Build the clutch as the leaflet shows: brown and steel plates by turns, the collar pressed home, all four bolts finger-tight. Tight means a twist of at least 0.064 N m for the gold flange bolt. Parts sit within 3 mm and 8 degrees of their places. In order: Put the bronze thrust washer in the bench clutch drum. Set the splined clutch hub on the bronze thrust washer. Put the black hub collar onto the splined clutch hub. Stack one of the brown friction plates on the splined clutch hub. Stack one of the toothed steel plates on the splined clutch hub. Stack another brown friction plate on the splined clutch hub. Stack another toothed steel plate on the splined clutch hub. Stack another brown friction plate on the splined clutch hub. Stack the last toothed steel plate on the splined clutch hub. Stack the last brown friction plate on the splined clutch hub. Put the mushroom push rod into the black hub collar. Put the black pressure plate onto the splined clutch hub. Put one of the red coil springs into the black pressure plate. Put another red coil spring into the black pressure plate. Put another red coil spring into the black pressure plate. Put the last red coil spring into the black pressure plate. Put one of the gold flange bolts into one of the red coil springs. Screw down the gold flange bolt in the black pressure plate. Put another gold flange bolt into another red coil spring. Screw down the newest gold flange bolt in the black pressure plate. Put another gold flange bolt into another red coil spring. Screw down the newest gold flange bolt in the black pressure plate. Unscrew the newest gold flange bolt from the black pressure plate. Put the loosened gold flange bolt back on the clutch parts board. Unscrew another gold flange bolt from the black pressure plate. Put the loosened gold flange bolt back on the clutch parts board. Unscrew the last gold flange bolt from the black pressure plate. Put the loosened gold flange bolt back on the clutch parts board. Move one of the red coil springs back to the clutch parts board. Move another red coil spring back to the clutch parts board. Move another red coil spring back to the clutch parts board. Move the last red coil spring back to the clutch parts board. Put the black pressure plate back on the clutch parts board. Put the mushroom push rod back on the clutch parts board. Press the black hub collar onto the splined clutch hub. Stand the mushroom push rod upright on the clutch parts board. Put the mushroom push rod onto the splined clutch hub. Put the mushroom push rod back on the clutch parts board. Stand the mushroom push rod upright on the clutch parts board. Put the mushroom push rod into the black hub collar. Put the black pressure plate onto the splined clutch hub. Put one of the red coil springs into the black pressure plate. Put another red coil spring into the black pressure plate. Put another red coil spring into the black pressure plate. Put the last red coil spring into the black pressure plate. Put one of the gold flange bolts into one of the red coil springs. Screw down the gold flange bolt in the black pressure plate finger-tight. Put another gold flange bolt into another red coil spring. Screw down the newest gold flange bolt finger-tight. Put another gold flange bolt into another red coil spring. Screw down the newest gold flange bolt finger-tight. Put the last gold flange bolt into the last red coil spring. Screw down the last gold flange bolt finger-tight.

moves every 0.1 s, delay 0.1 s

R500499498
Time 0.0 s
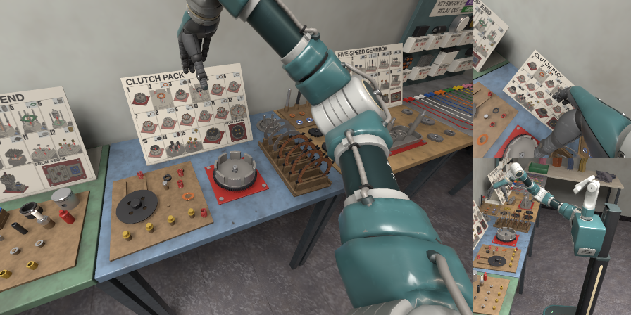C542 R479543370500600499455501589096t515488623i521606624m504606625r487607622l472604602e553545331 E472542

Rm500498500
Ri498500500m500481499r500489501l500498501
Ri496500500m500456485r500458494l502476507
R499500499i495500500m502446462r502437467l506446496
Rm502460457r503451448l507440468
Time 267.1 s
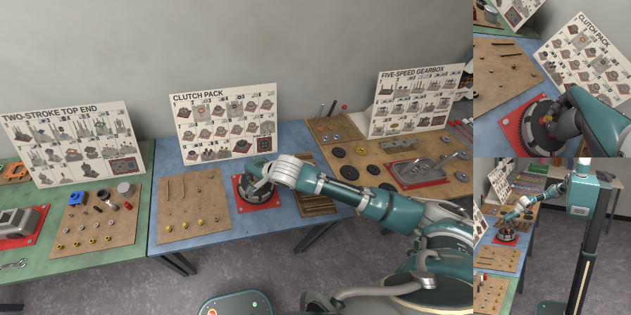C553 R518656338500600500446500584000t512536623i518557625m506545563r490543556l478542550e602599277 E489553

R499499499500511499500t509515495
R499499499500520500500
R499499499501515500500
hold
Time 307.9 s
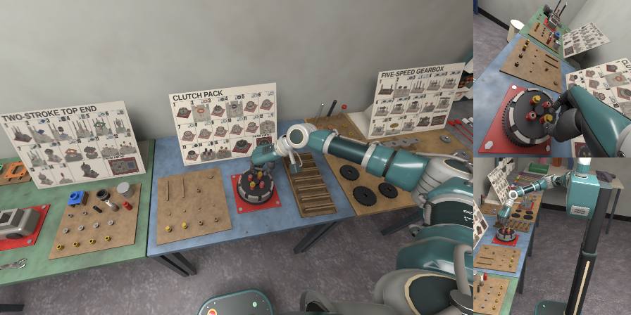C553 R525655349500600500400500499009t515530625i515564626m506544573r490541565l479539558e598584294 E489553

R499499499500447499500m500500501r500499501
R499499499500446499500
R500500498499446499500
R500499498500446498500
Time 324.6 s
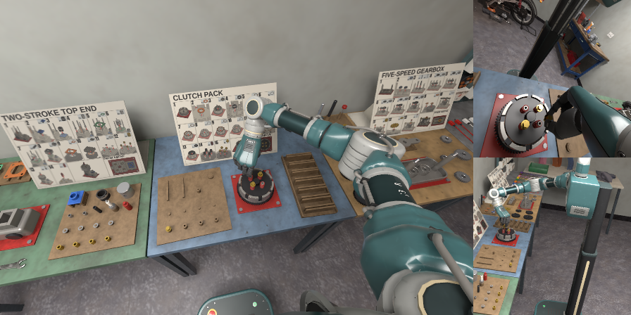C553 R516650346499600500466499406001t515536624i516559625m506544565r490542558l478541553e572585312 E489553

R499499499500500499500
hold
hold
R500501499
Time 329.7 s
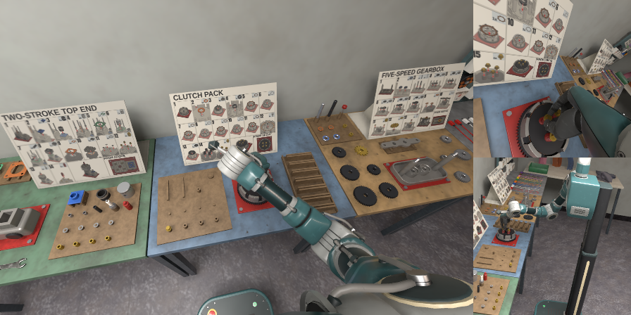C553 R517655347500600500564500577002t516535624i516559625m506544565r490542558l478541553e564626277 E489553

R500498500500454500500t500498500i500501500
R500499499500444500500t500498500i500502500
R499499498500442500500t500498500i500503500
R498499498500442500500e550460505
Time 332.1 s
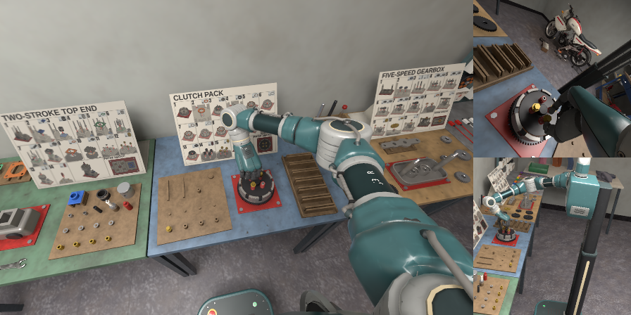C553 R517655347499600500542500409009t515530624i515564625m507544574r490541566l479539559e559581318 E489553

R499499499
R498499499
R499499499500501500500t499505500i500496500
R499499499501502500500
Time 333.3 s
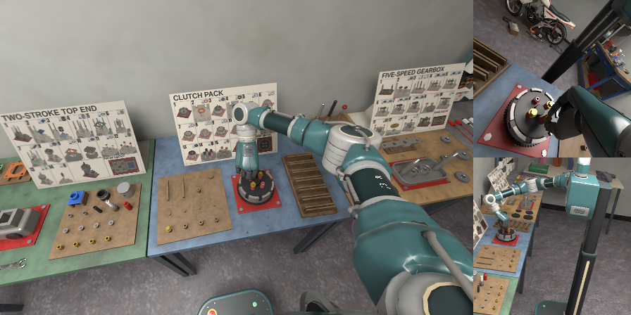C553 R516655347501600500482500402001t514535624i516558625m507544572r490541564l479539558e568584313 E489553

R499500499501553501500i502490497m500500497r500500497l501501498e542504480
R499500499501554501500t502511497m500500497l500500498
R499499499501554501500m500500497r499500497l500500498
R499499499501554501500m500500497r499500497l500500498
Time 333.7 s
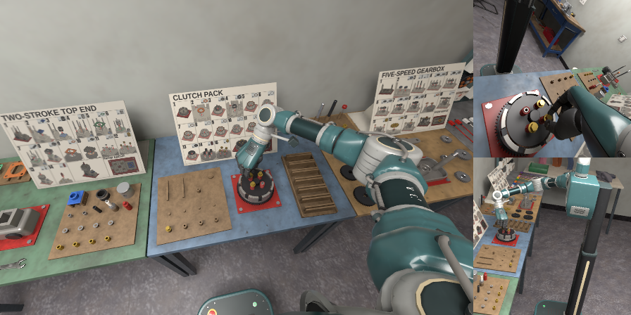C553 R516655347501600500417501444001t514536624i517558625m507544569r491540561l479540555e586585304 E489553

R499500499500551501500e535493476
R499500498501545501500m500500497r500501497l500501498
R499500498501540500500
R498500498501537500500m500500497l500501498
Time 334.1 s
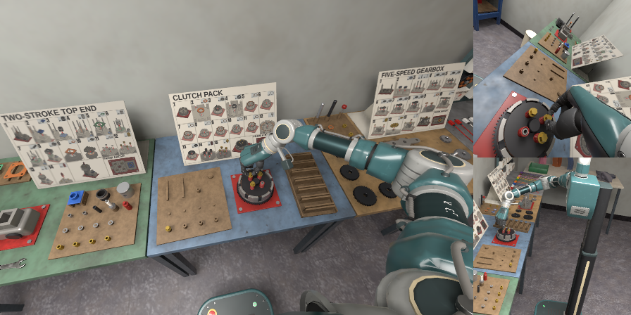C553 R516655348501600500401501512000t514536624i517558625m507544565r490541558l478540552e598582295 E489553

R498500498501536501500e511507484
R498500498500536501500t503511496m500501498r500501499l500501499e506522479
R497500498500539501500e499536476
R497500499501543500500e490548472
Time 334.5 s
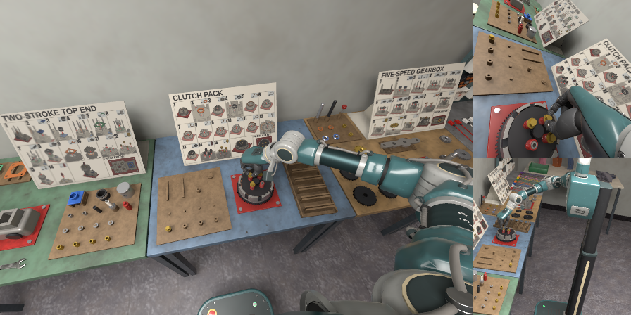C553 R516656348500600499421501562001t514535624i517558625m507545563r490542556l478542551e600590287 E489553

R498499499501547500500e481550475
R499499499501551500500
R498499499501554500500
R498499499500555500500
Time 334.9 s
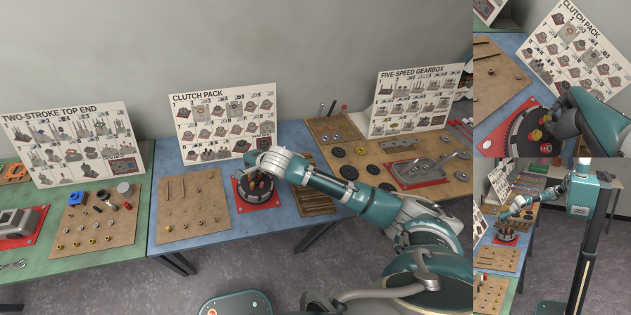C553 R516656348499600500480500598001t514535624i517557625m507545562r490542556l478542551e590610280 E489553

R498499500500555499500e449532505
R498499500500554499500
R498499499500546499500t505512497r500501500
R498499498500526499500
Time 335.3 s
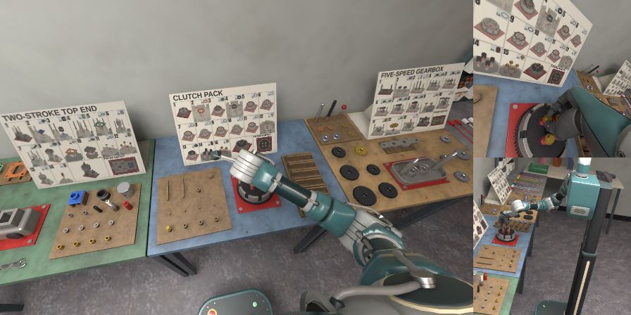C553 R516656348499600500549500587002t513535624i517557625m507545562r490542556l478542551e574619281 E489553

hold
hold
hold
R498499499499497499500t502507498i500495498
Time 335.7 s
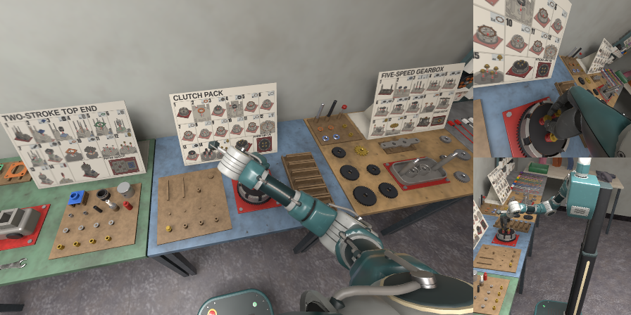C553 R516656348500600501567500574001t515535624i517557625m507545562r490543556l478542551e567622282 E489553

R498499499499491499500t500501500i500499500
R499498499499473500500t500499500i500501500
R499498499499456500500t500498500i500501500e548479497
R500499499500448500500t500498500i500502500
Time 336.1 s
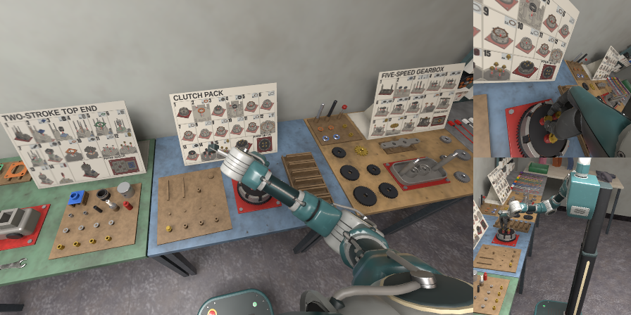C553 R517655348500600500545500589004t514533625i516559625m507545562r490543556l478542551e578618281 E489553

R500499499500446500500t500498500i500502500
R499499498499445500500t500497500i500503500
R498499498499446500500t500497499
R498500498500448500500t500498500i499502500m500500502r500498502l500499501e528458513
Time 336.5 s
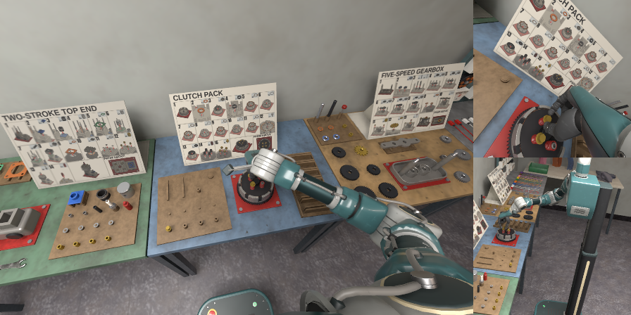C553 R516655348501600499467501595008t514530625i516562625m507545562r490543556l478542551e595604281 E489553

R498500498500451501500i499502500m500499507r500499504l501498505e521451523
R500499499499456501500m500499505r500499503l500499504e512451527
R502498500499461501500t501501500m499499507r500499506l501498504e503462524
R501498500500464501500m499501504l501498503
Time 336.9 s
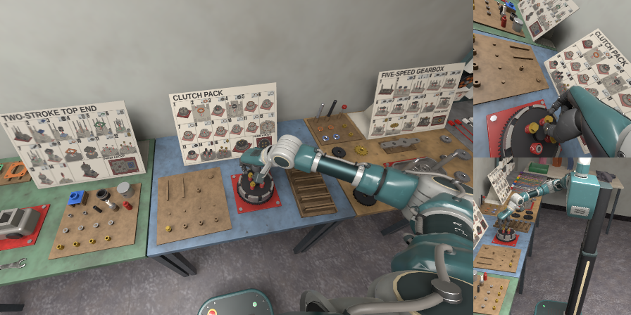C553 R515655347501600499419501558010t514529625i515564625m507544568r490541560l478540555e600589289 E489553

R500499499500462500500r500499505l501499503
R499499498499458500500m500500502r500500502
R498499499499456501500m500500502r500500502l500500501
R498499499499452500500l500500501
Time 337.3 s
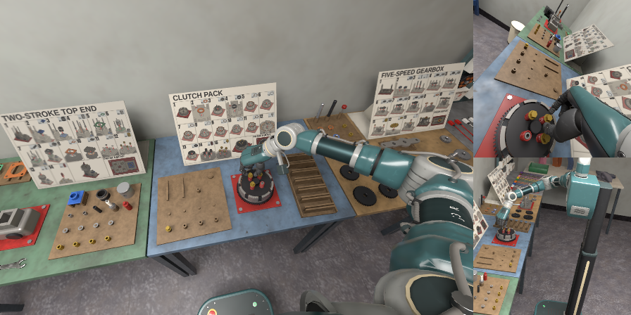C553 R516655347501600500400501505010t515529625i515564625m506545572r490540565l479539558e596585296 E489553

R499499499500448500500m500500501
R499499499500446500500m500499501l500501501e457500529
R499499498499445499500
R499498498499446499500e454491527
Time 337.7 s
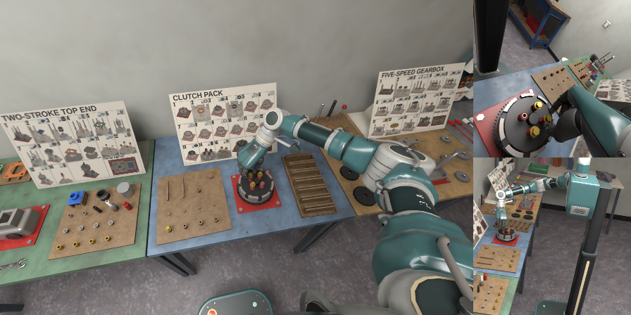C553 R516655347499600500430500428010t515529625i515564625m506544574r490540566l479539559e577586309 E489553

R500499498500446499500
R501499500501446498500
R500500499500446498500e464491514
R500500499500446498500
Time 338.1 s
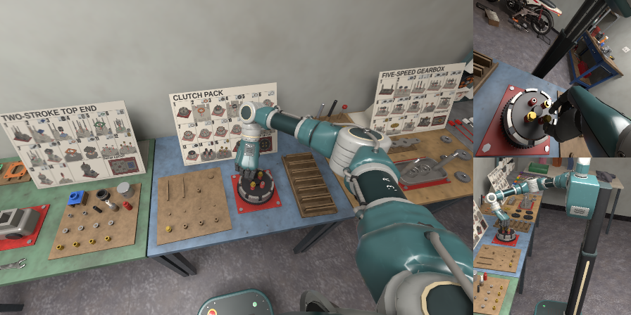C553 R516655347499600500503500400009t515529625i515564625m506544574r490540566l479539560e562583316 E489553

R500499499500452498500
R500499499500472498500
hold
hold
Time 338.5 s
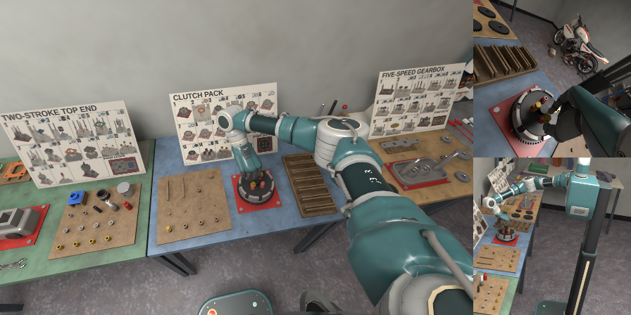C553 R516655347500600499554499416009t515529625i515564625m506544574r490540566l479539560e557581318 E489553

hold
R499500499501500500500
Rt500502500i500499500
R500499499500501500500t500506500i500495500
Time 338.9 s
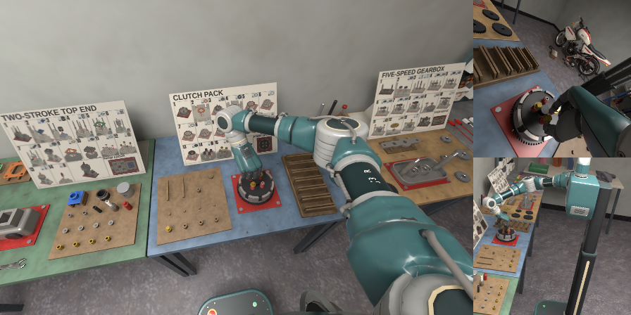C553 R516655347500600500554500416009t515530625i515564625m506544574r490540566l479539560e557581318 E489553

R500499499500502500500
R499499499501504500500t500505500i501495500
R499500498501506500500t500505500i501495500
R499500498500514500500t500502499i500498499
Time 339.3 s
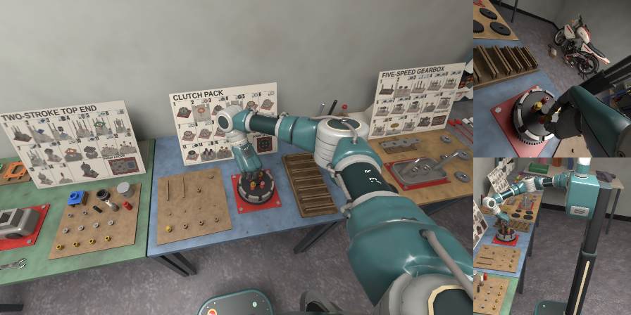C553 R516655347500600500552500414002t515534625i516560626m506544574r490540566l479539560e557581318 E489553

R499500499500525500500t500506498i500494498m500500499r500500499l500500499
R499500499500538500500t501511496i501490496m500500497r500500497l500500497e512504495
R499500499500549501500t502512496i502489496l501500497
R499500499501554501500t502512496i502489496m500500497r500500497
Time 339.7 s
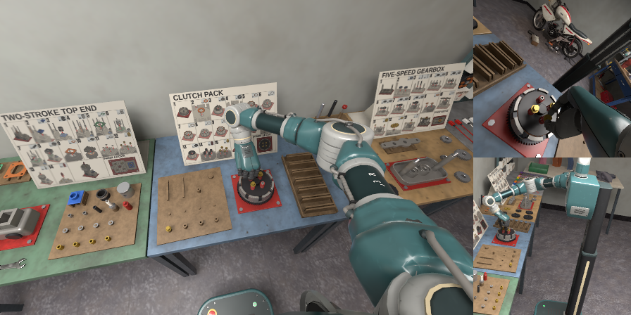C553 R516656347501600500509500400000t515536624i516558625m506544572r490540564l478539558e564583315 E489553

R499500499501555501500m500500497r500500497l501501498e538507484
R499500499500555501500m500500497l500500498
R499500499500555501500m500500497r500500497l500500498
R499500499501555500500m500500497r500500497l500500498e545501473
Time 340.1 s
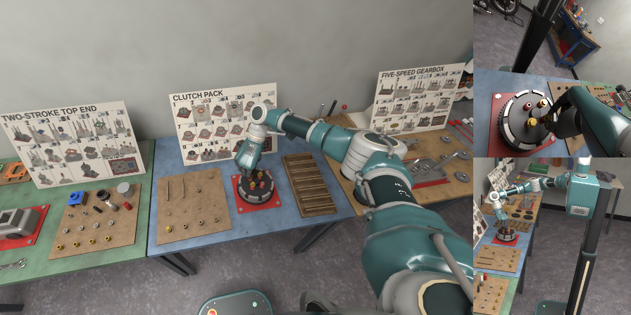C553 R516656347500600500441500419000t515536624i516558625m506544569r491540561l479540555e576586310 E489553

R499500499501555500500
R498500498501551501500m500500497r499501498l500501498
R499500499501546501500e529492479
R499500499501543501500
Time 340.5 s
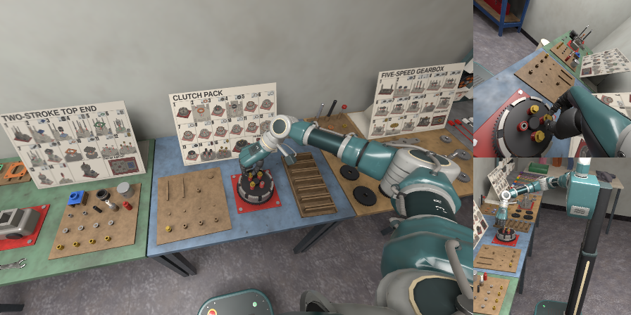C553 R516656348501600500401501487000t515536624i516558625m506544566r490540558l479540553e593585299 E489553

R499500499501540501500m500501498r500501498l500501499
R498500498500537501500e511506485
R498500498500536501500e505522481
R497500498500539500500i501490497r500502499e499536476
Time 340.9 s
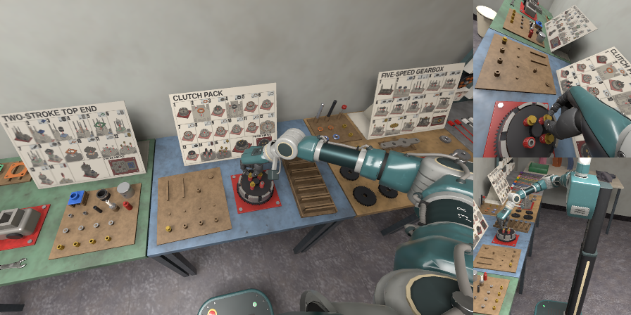C553 R516656348500600500414500550001t515535624i516557625m506545563r490541556l478542551e601587290 E489553

R497500499500543500500e490547473
R498499499501548500500e481550475
R499499499501552500500
R499500500501555500500t505513496
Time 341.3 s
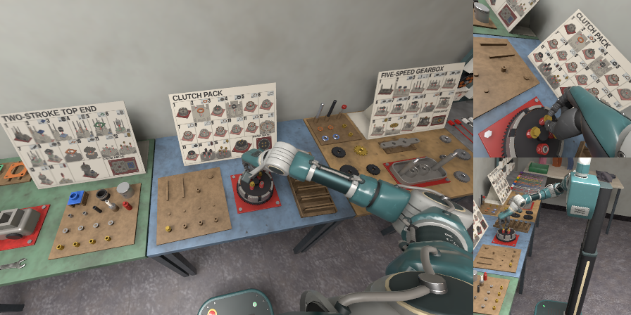C553 R515656348500600499453500588001t514535624i516557625m506545563r490543556l478542551e596601282 E489553

R499500500500557500500
R499499499500557499500
R498499499500556499500e442527507
R498499499500544499500
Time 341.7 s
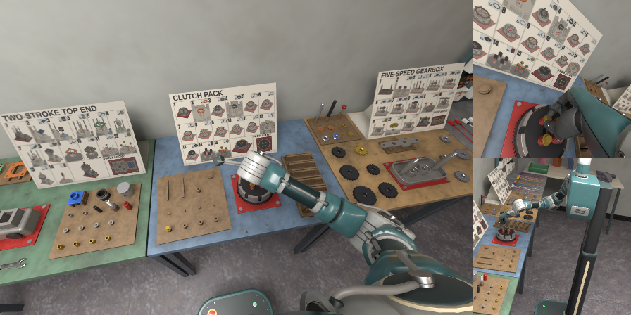C553 R516656348499600500533500594001t515535624i516557625m506545563r490543556l478542551e578618280 E489553

R498499499499522499500
hold
hold
R499499499500497499500t503510497i501493497
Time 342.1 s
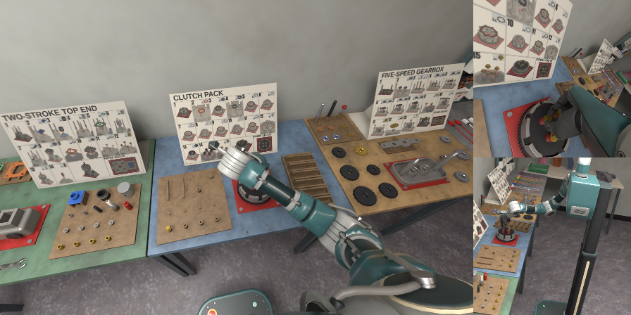C553 R516656348500600500567500574001t514535624i516557625m506545563r490543556l478542551e566622282 E489553

R499499498499491499500t501503499i500498499
R499499499499474499500t500499500i500501500
R499499499499456499500i500501500
R500499498499448500500t500498500i500502500e555471497
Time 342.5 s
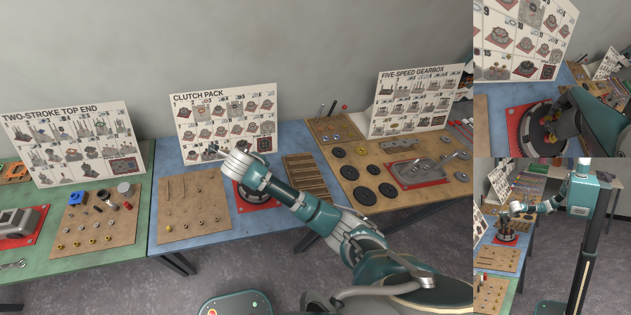C553 R516656348501600500545500589003t514533625i516559625m506545563r490543556l478542551e577618280 E489553

R500499498499446500500t500498500i500502500
R500499498499445500500t499496500i499504500m500500502r500499501l500499501
R499499498499446500500t500497500m500501504r500499502l500498504
R499500498500449500500m500499506r500498506l500499503e528459512
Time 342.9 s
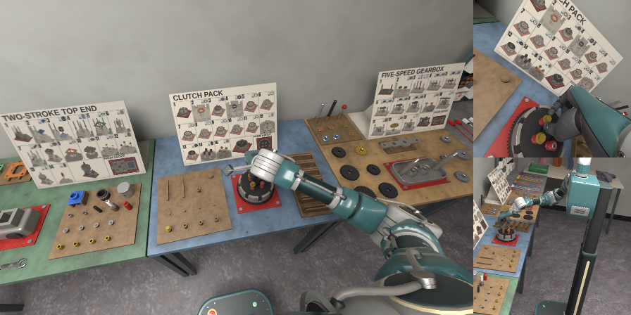C553 R516655348501600500477501597007t514531625i516561625m506545563r490543556l478541551e592607280 E489553

R498500498499451501500t501500500i500501500m500497506r500499504l501498503e520452523
R500499499499456501500m500499506r500497504l501499504e511452527
R502499501500461501500m500500505r500498503e503463524
R501500500500464500500m500500502r500499503l500501503
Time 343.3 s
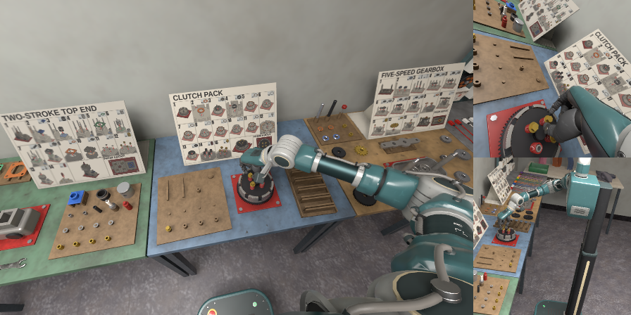C553 R516655347501600500415501552009t515529625i515564625m507543571r490540562l479539557e601586290 E489553

R500499499499462500500m500500502l500500502
R499499498499458500500r500500502
R498498499499456500500r500501501
R498499499499452500500r500501501
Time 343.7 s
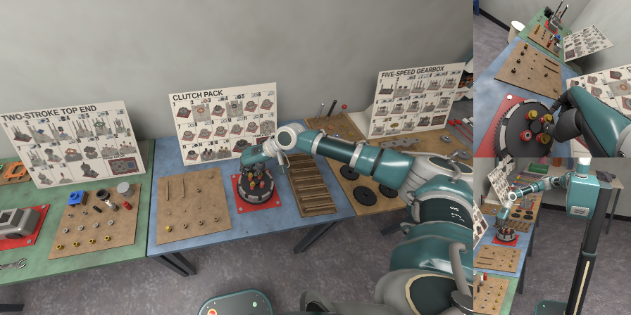C553 R516655348501600500400501497009t515529625i515564625m507543574r490539565l478539559e594586297 E489553

R499499499499448500500r500501501
R499499498499446499500e457499529
R499499498499445499500
R499499499500446499500e454491527
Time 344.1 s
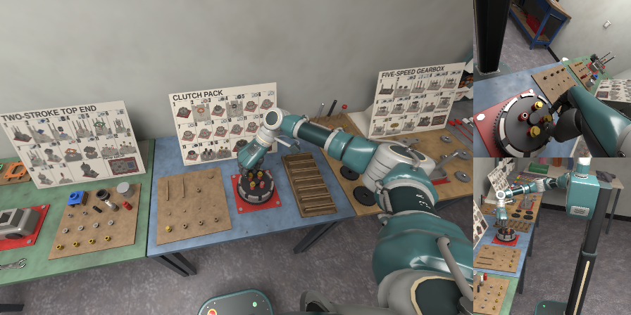C553 R516655347500600500424500436009t515529625i515564625m507543574r490540566l478539559e582587306 E489553

R500499499500446499500
R501499499500446498500
R500500498500446498500e465490514
R500500499500446498500
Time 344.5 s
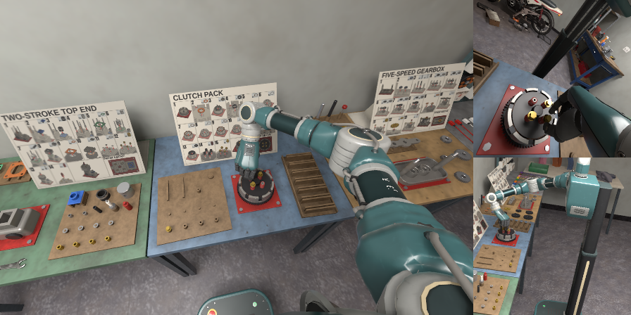C553 R516656347499600500503500400009t515529625i515564625m507543574r490540566l478539559e562583316 E489553

R501499500500452498500
R500499499500473498500
hold
R500500499500499499500
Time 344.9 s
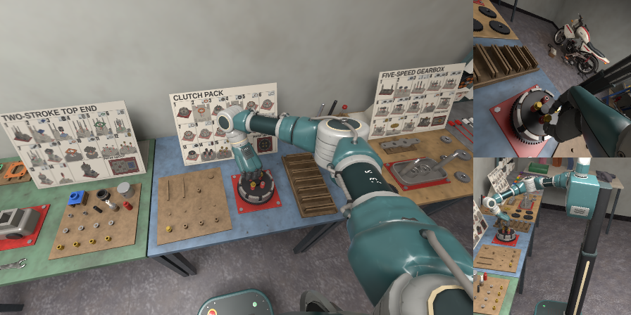C553 R517656347500600500554500416009t515529625i515564625m507543574r490540566l478539559e557581318 E489553

hold
R499499499
R499499499501500500500
Rt500502500i500499500
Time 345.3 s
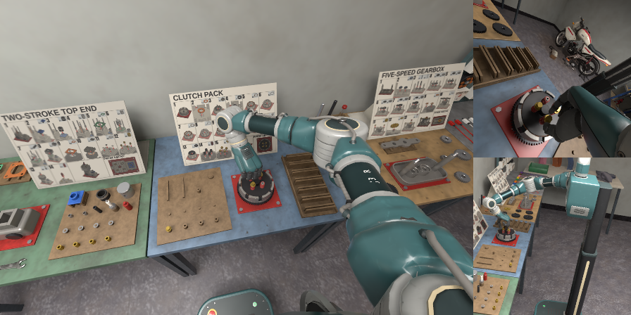C553 R516656347500600500555500416009t515529625i515564625m507543574r490540566l478539559e557581318 E489553

R499499499500501500500t500506500i500495500
R499499499500502500500
R499499498500504500500t500506500i501495500
R500499498501506500500t500506500i501495500
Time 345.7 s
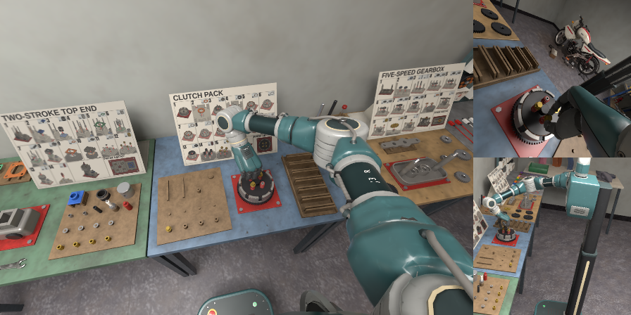C553 R516656347500600500552500415002t515534625i516560626m507543574r490540566l478539559e557581318 E489553

R500500499501514500500t500503499i500497499
R499500499500525500500t501507497i501493497m500500498r500500499l500500499
R499500499500538501500t502511496i502489496m500500497r500500497l501500497
R499500498500548501500t502512496i502489496m500500497e522506492
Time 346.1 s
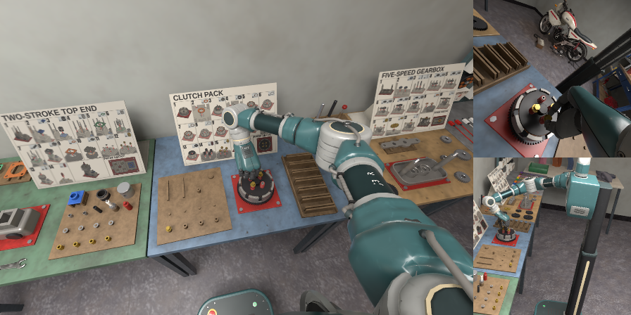C553 R516656347500600500518500402000t515536624i516558625m507544572r490540565l479539558e561583316 E489553

R499500498500554501500m500500497r500500497l501501497
R499500499501555500500m500500497r500500497l501501497
R499500499501555500500m500500497e542505481
R499500499501555501500m500500497r500500497l500500498
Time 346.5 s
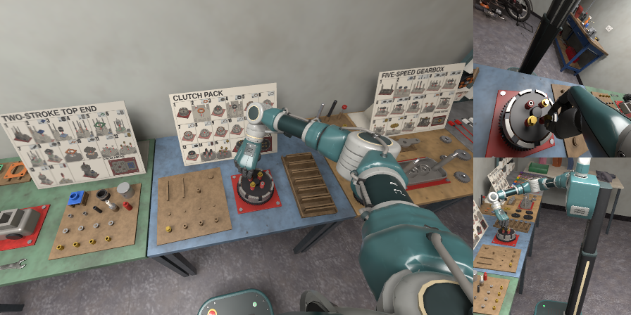C553 R516656347501600500450501413000t515536624i516558625m507544569r490540561l479540555e571585312 E489553

R499500499501556501500
R499500499501556501500m500500497r500501497l500500498e542498472
R499500499501551501500
R499500499501546501500m500500497l500501498
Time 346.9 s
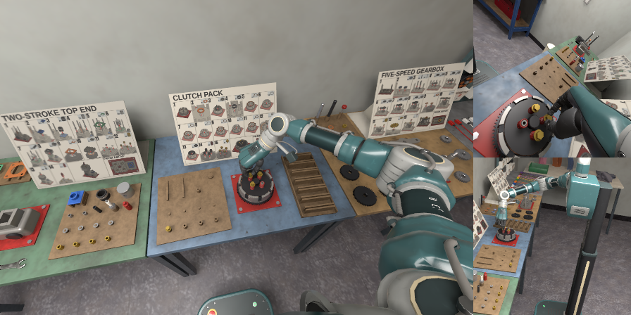C553 R516656348501600500401501486000t515536624i516558625m507544565r491541558l479540552e593585299 E489553

R499500499501543501500t503512496m500501498r499501499
R499500499501540501500
R498500498501537501500e512505485
R498500498500536501500m500501499r500501499l500501500e506520481
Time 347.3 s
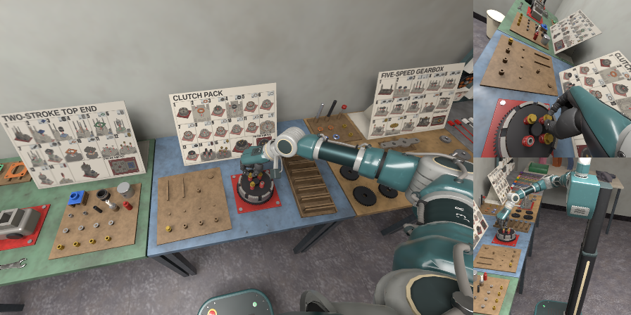C553 R516656348501600500408501539000t515536624i516558625m507545563r490542557l479541551e599583294 E489553

R498500498500539501500e499535476
R497500499501543500500e490547473
R498500500501547500500e480550475
R499499500500552500500
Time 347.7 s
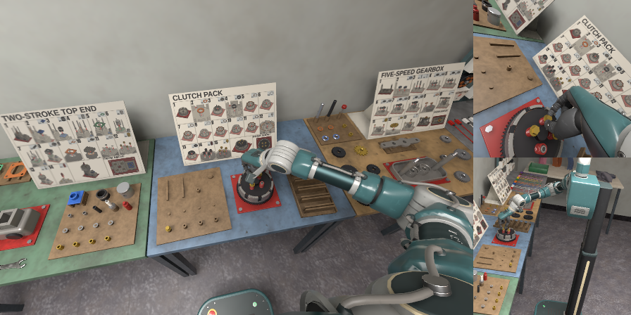C553 R515656348500600500453500588001t514535624i516557625m507546563r490542556l478542551e596601282 E489553

R499499500500556500500
R499500500501557500500
R499499499501556499500
R499499499500556499500t504513496i501492497r500501499e442527507
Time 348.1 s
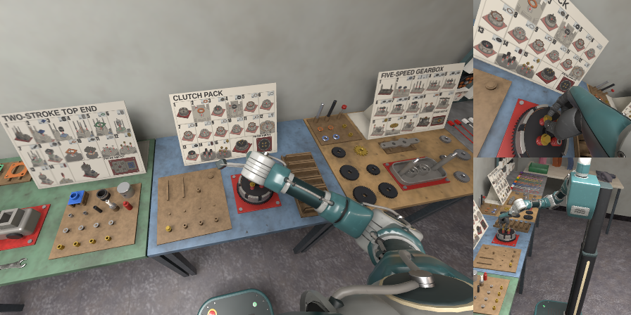C553 R516656348499600501523500597001t514535624i516557625m507546563r490542556l478542551e584615280 E489553

R498499499499544499500
R498499499499522499500
hold
hold
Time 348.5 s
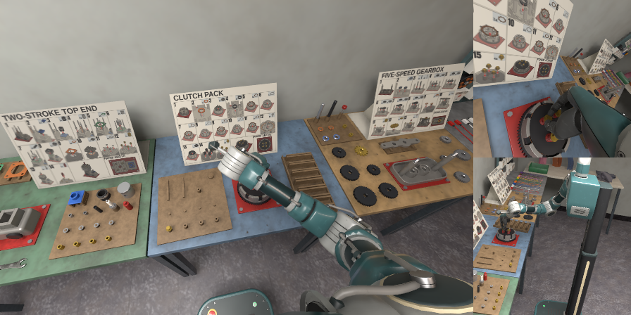C553 R517656348499600500567500574001t514535624i516558625m507546563r490543556l478542551e567623281 E489553

R499499499500497499500t503509497i501493498
R499499499500491499500t501503499i500498499
R500499499499474499500t499500500i500501500
R500499499499456499500t500499500i500501500e547479498
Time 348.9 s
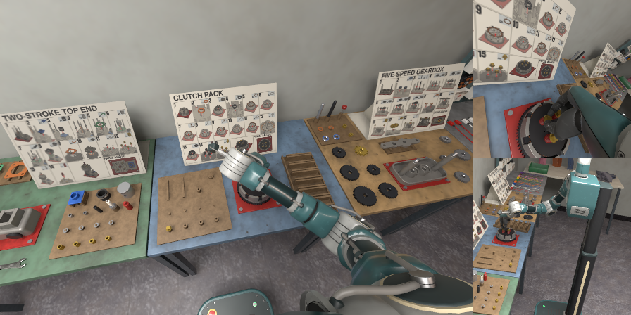C553 R517656348500600500553499585003t514534625i516558625m507546563r490543556l478542551e572621280 E489553

R500498498499447499500t500499500i500502500
R500499498499446500500t500498500i500503500
R499499498499446500500t499498499i499503500
R498499498499446500500
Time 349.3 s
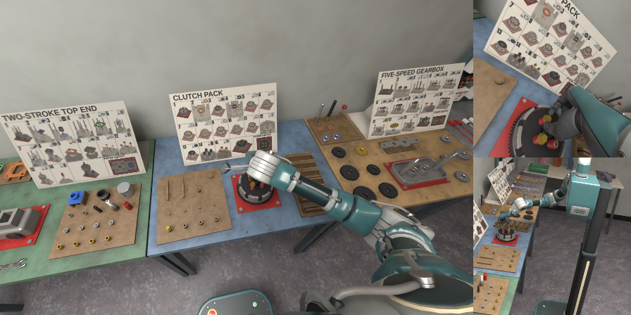C553 R516655348501600500477500597007t515531625i516561625m507546563r490543556l478542551e592608280 E489553

R498500498499448500500t500498500m500500503r500499502l500500502e529457514
R499500498499450500500i500501500m500498506r500498506l500499503e521450524
R500500499499455501500i500501500m499498508r500498504l501497504e512452527
R501499500500461501500i500501500m499500505r500497504l501498505e503463524
